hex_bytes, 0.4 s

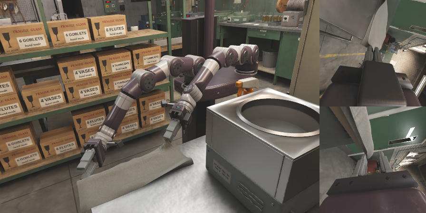R -282 491 545, -11 1 -99, 0 -100 -1, 36. L 1 458 669, -50 42 -76, -22 -91 -36, 7. Camera 1351, -3 44 90, 100 7 0

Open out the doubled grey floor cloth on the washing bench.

8008008008008008009D77FC7CC8017FA7F6805FFF
